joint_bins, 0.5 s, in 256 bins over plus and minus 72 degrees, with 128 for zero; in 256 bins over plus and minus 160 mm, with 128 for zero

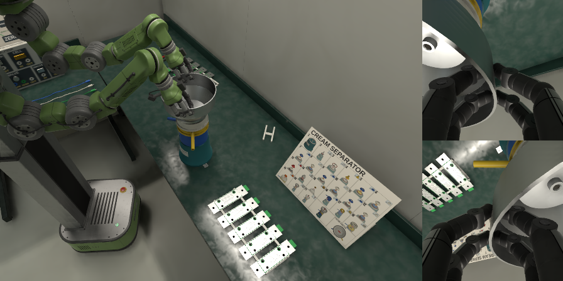R joints -11 23 53 52 128 131 52, 680 -102 1193, 41 0 -91, 0 100 0, 0, tips 18 -4 146, 18 8 146, -18 7 146, -18 -6 146. L joints -9 19 65 39 134 123 55, 681 114 1191, 41 0 -91, 0 100 0, 0, tips 19 5 146, 18 -8 147, -18 -6 146, -18 6 146. Torso joints 841. Base. Camera 749 -853 1919, 1 64 -77, 100 -5 -2

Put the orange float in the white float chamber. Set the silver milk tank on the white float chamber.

127 128 125 128 130 125 131 0 128 128 128 128 128 128 128 128 128 128 128 129 129 128 125 129 129 125 129 0 128 128 128 128 128 128 128 128 128 128 128 128 128 128 128 128
